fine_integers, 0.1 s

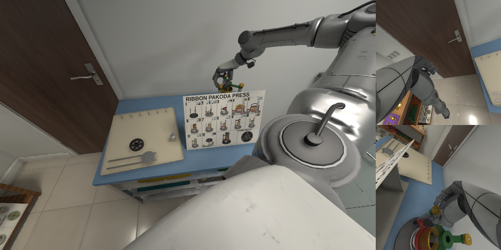R 537 -579 224, 0 -2 -100, 75 66 -1, 24, tips 15 31 134, 26 72 135, 7 71 135, -11 43 71. L 583 313 465, 0 0 -100, -100 0 0, 104, tips 9 10 133, 25 -112 135, 7 -113 135, -11 -113 131. Base. Head -35 50. Camera 117 -45 642, 52 -37 -77, -57 -82 0
53673,-57938,22368,12935,28506,-218,2447,1533,3103,13429,2593,7250,13548,658,7089,13523,-1067,4323,7105,58288,31323,46502,22211,-22191,-28,10370,877,991,13309,2491,-11246,13485,652,-11257,13531,-1135,-11317,13131,0,0,0,-6107,8795

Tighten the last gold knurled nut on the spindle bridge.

53689,-57870,22292,6233,30817,-97,2006,1633,3503,13429,2596,7405,13555,708,6845,13529,-1110,4357,7036,58265,31296,46505,22212,-22191,-46,10370,877,991,13309,2491,-11246,13485,652,-11257,13531,-1135,-11317,13131,0,0,-1,-6095,8790
